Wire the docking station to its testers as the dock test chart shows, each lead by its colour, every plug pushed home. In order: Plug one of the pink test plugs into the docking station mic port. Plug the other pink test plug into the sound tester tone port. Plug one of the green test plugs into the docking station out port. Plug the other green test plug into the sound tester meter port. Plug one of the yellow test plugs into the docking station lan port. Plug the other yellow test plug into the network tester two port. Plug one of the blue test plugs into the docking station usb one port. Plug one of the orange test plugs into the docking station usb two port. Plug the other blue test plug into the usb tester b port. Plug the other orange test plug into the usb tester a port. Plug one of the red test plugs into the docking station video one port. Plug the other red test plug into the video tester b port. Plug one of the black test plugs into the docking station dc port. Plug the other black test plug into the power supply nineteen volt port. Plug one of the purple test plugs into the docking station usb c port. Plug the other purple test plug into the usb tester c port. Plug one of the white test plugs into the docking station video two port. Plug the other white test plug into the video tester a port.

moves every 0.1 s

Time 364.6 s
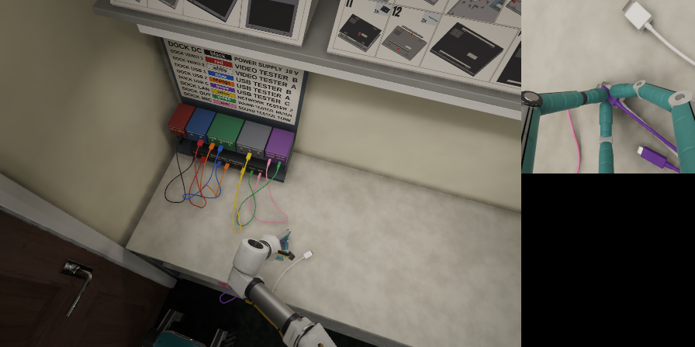C562 R522768320539585536437553443006t500493697i510503699m489503699e536675222

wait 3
R497498499t500498501i495500499m505500499
Rt500492502i502504500m498504500
R497497499t500486502i509508501m492508501
R497497499501500499500t500487501i510508500m491508500
R494497495505500495500t500492500i509506500m492505500
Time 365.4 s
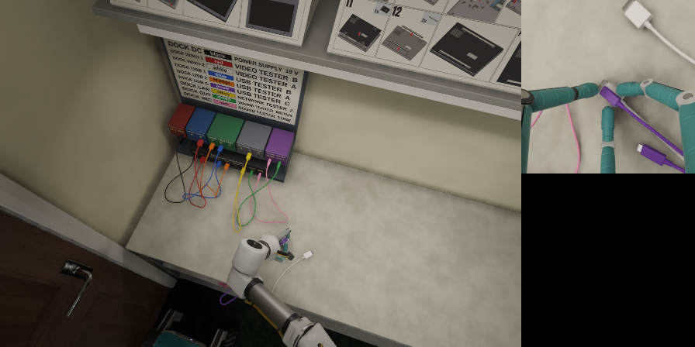C562 R521768320539585536437553443023t500481699i516509699m484509699e536675222

R491497492508500491500i503502500
R491498492508500492500m499500500
hold
hold
hold
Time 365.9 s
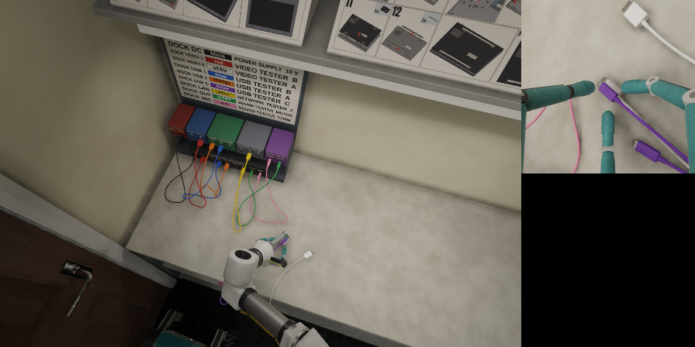C562 R520767319546578543442563448035t500476699i521512699m479512699e536678220

hold
R497500497505497495500t500502500i498499500m502499500
R495502494509495490500t500505500i496498500m504498500
R493505492512493488500i496498500
R493506493511494489500t500504500i496498500m504498500
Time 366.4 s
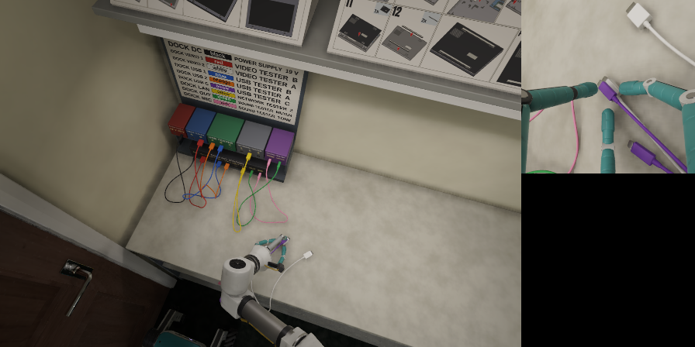C562 R519767318551570551450572451027t500481699i517510699m483510699e535681218

R496507497508496492500t500503499i496498499m503498499
R498507500504498496500t500513496i484490494m516491494
Rt500501500i498499500m501499500
Rt500508498i490494497m510494497
Rt500494503i508505504m493505504
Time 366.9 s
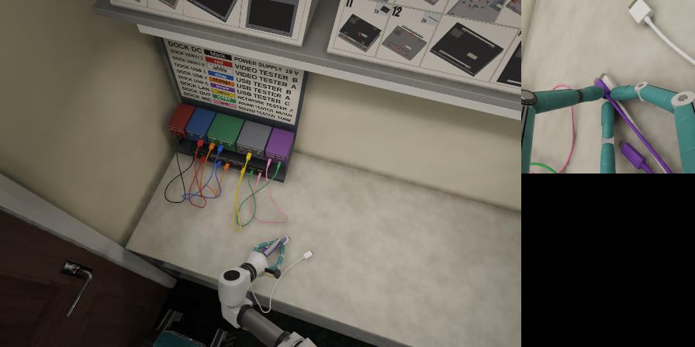C562 R518769318553563557457578454008t500488698i508505697m491505697e534684218

Ri506504503m495503503
Rt500494502i508505502m492505503
Ri502501500m498501500
Rt500504500i496498500m503498500
R498498499500498500500t500505500m505497500
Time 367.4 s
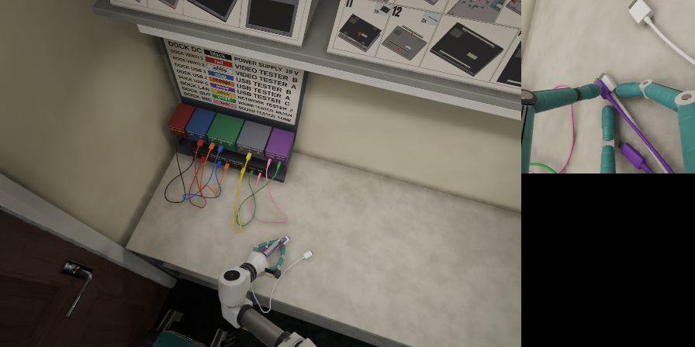C562 R518769318553563557457578454018t500485700i514508700m486508700e534684218

Rt500505500i495497500m505497500
R498498499500498500500t500505500i495497500m505497500
Rt500505500i495497500m505497500
Rt500505500i495497500m505497500
Rt500501500i494497500m505497500
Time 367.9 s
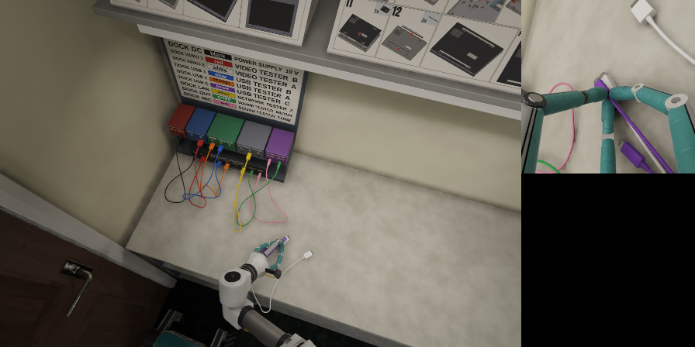C562 R518769318552563558458578453003t500492700i507504700m493504700e534684217

R499499499i494496499m506496499
Ri493496499m507496499
Rt500504499i494497498m506498498
Rt500508497i490495495m510496495
Rm510495495
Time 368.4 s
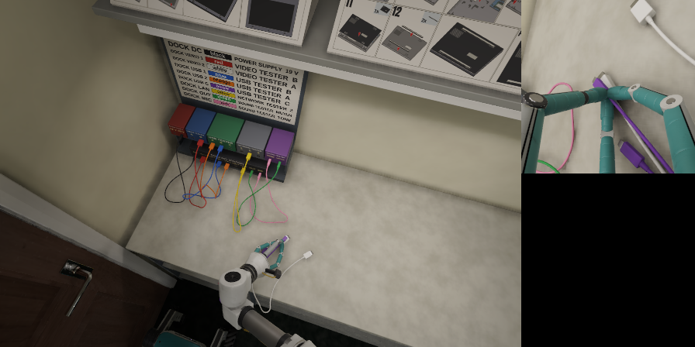C562 R518769318551563558458578453000t500493700i505502701m494502701e535684217

Rt500506498i491496496m509496496
R499496500
R499494500
R499490500
R498488499
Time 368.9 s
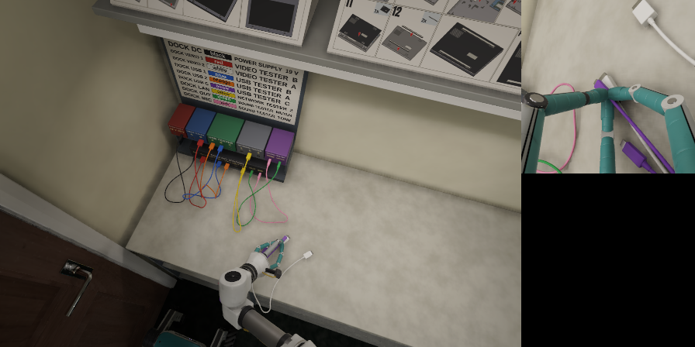C562 R518768318551563558458578453000t500494699i505502701m494502701e535683217

R498485500
R497485499500499499500
R490486495501497499500
R480488488501495499500
R468487483501493499500e503497493
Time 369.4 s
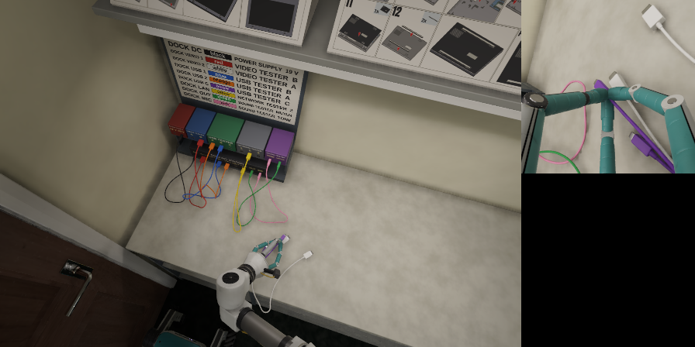C562 R516763317551562560459578453000t500494699i505502701m494502701e536682215

R459485481501490499500e502498494
R450484482502488498500e500501498
R444486485502487498500
R440489494503488499500
R438492505503488499500
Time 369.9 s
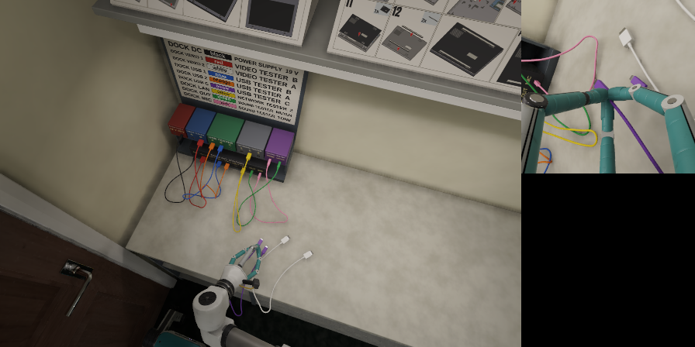C562 R494757311540560570470580449000t500494699i505502701m495502701e535684216

R437494514503489499500
R436495518502488499500e479516536
R437496523502488499500e477514539
R441497529502489499500e476511540
R455499542502492499500e476507538
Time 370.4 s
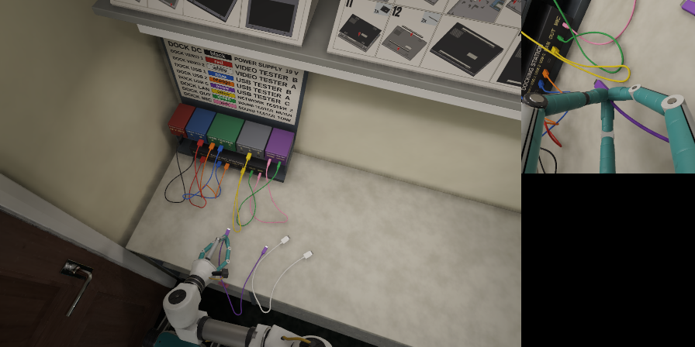C562 R469755319530557577479582447000t500494699i505502701m495502701e525692232

R472499554e479500535
R492500561501498500500e485493528
R504500562e490490523
R512499564501499500500e492488520
R515498565i490495496m510495496e491488521
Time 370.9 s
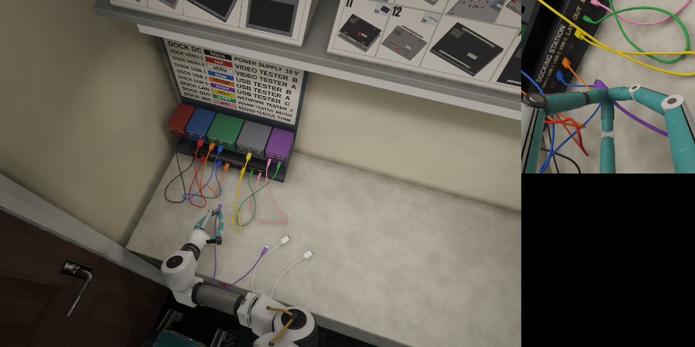C562 R461755343526555579483583448000t500494699i505502701m495502701e517690246

R517498565
R518500562
R517501556
R514503549501500500500
R510504540
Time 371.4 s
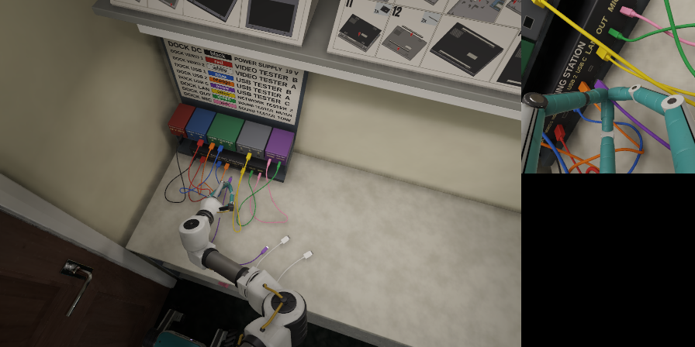C562 R470756373526555580483584448000t500494699i505502701m495502700e511687255

R505506531
R502507522
R501507515i491495497m509496497
R500504508
hold
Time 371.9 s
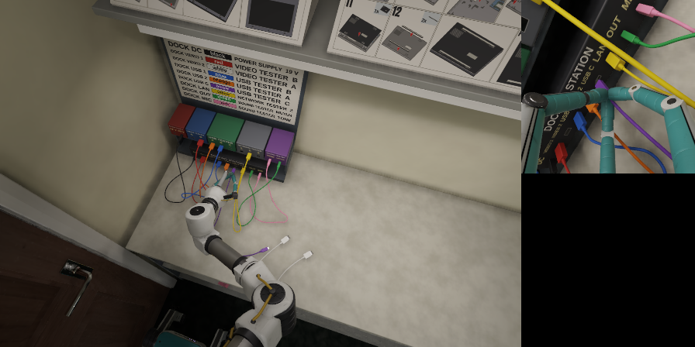C562 R471759383526554580483584449000t500494699i505503701m495502701e506689259

Ri491495496
hold
hold
R499499500
hold
R499501501
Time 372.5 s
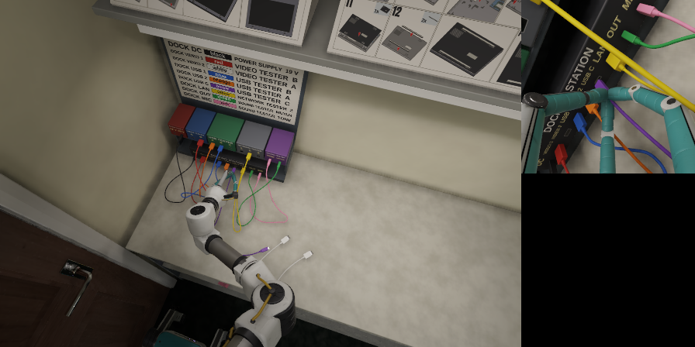C562 R472759384526554580483584449000t500494699i505503701m495502701e506689259

R500505503501500500500
R500507505
R501505506
R500502505
R500501504
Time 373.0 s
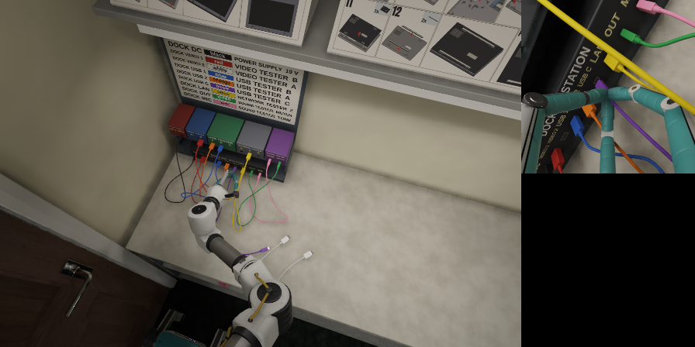C562 R472762386526553581483585449000t500494699i505503701m495502701e504690260

R500500503
R500500503
R501499504
R501499505
hold
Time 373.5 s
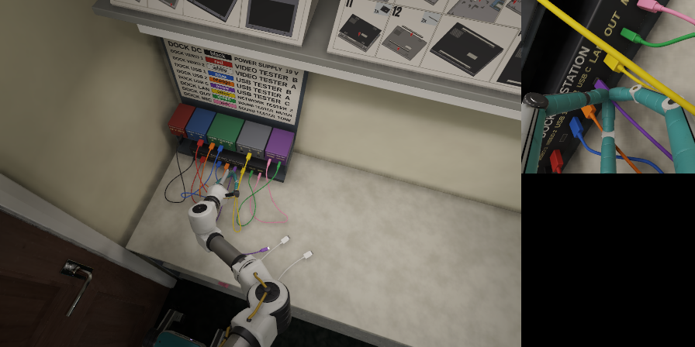C562 R472762387525554580483584449000t500495699i505504701m495504701e503690261

Rm509494496
R501498503i490493496
hold
hold
hold
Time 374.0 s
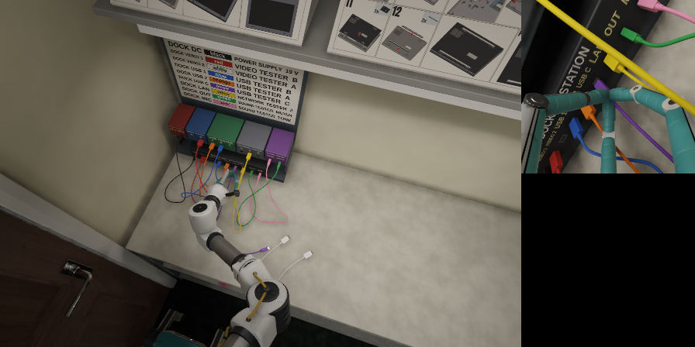C562 R472763387525554580483584449000t500496699i505504701m494504701e503690261

R502495504497499499500e501489505
R503493505493499500500
R504492506494499502500
R504493506498500504500t500504499m510493496
R503495507499500499500
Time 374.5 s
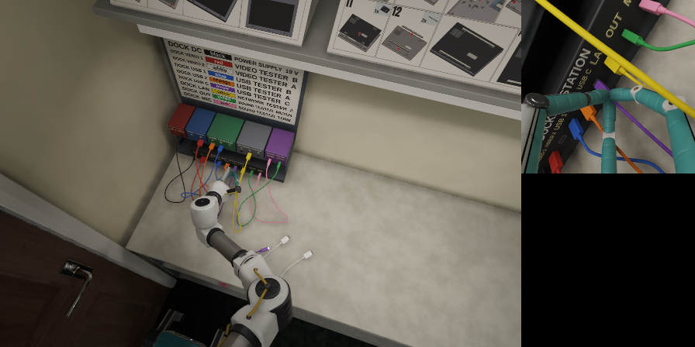C562 R473762387523559577482580443000t500496699i505505701m494505701e504686262

R502495508498500493500
R501494509499500494500
R502495508501500499500
R505495508502501502500
R505495508
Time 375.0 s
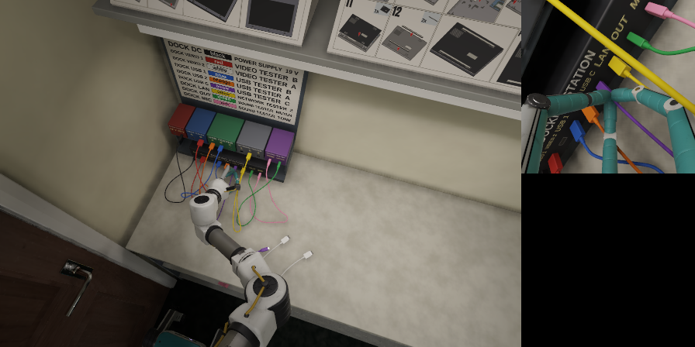C562 R473761388525560576484580442001t500498699i505507701m494507701e503685264

R505496510
R505496511
hold
hold
hold
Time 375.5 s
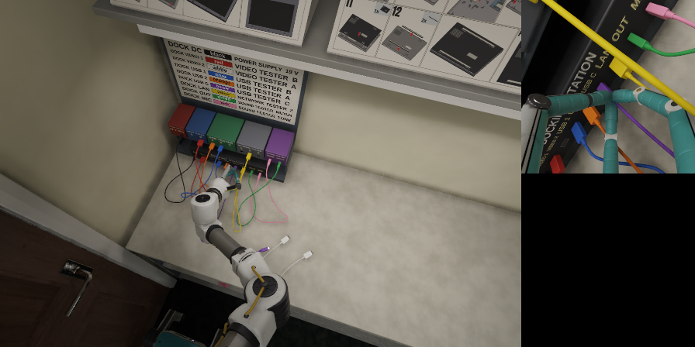C562 R473761389524560576483580442002t500499698i505508701m494508701e502685264

R503497505t500499500i492490496m509490496
R501498501t500492500i500495497m501495497
R499499499t500484501i510500498m492500498
R498499496t500484501i513503499m489503499
R497496493i514504501m488504501
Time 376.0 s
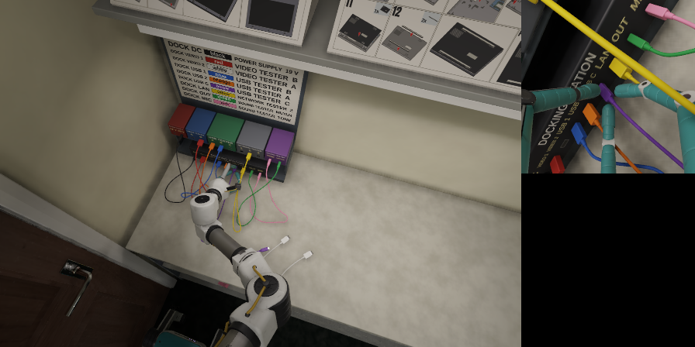C562 R473761389525559577484580443023t500482699i515509699m485509699e503685264

R496493490i506503500
R494487490t500499500i502501500m498501500
R491484490i499500500m501500500
R492487492
hold
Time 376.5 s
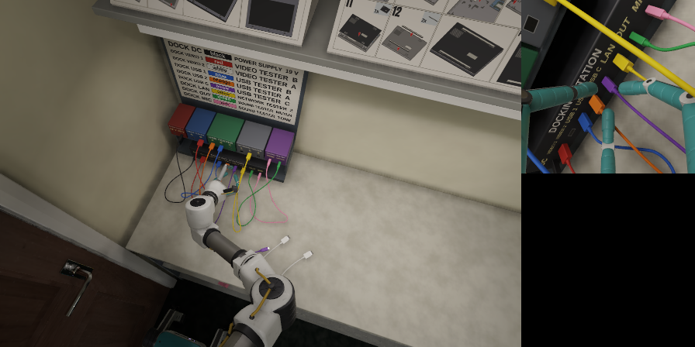C562 R471757385525559577483581443028t500480699i518510699m482511700e505684262

hold
hold
R494498486t500503500i498499500m503498500
R489497471499501501500t500504499i495498499m505497498
R485496455498502501500t500515495i482490493m519489492
R485495447498503501500t500501500i499500500m501499500e517500485
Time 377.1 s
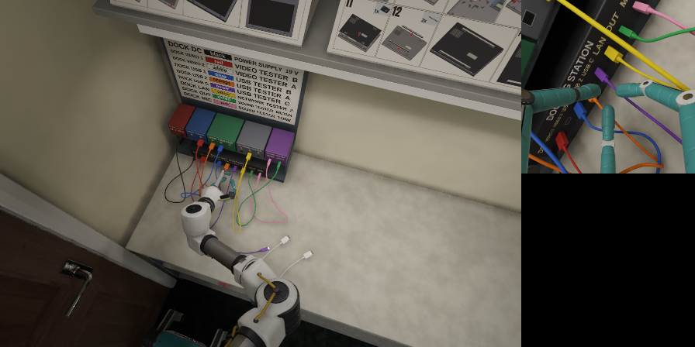C562 R469756379525560576483580443019t500483699i514508699m487508698e509684259

R483494441498503501500t500507498i491494497m510494497
R483493438498504501500t500494503i508504504m491505504
R484492435497504501500t500496502
R485492434497504501500m492505503
R489492434497504501500
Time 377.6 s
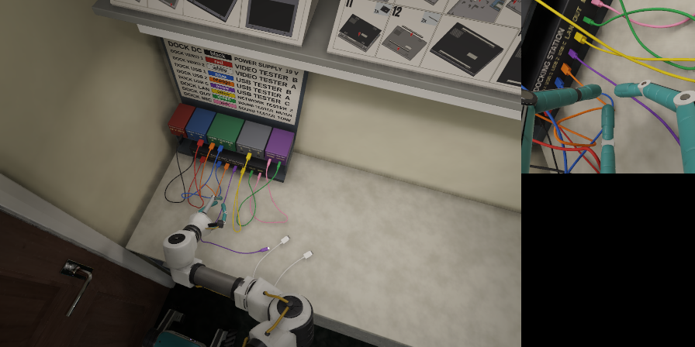C562 R462754350527563573478578441019t500484699i514508699m486508699e516686251

R494494437497504501500e514504480
R501497448497509502500
R507500460497514503500
R510503471496518504500
R513503477495521504500
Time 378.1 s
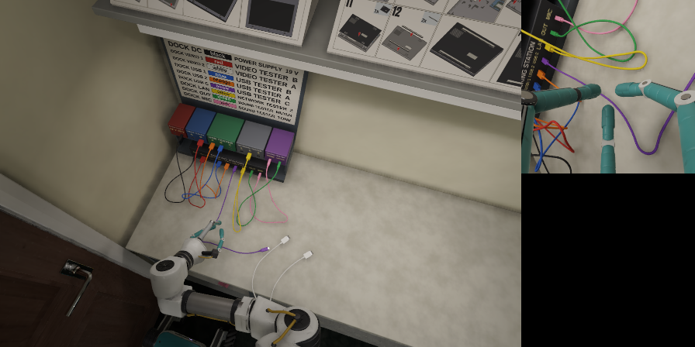C562 R463753327535567565466574442019t500484700i514508700m486508699e518689245

R514502482495522504500
R516502485495522505500
R518503487496522505500
R520503488496522505500
R520502489496522504500
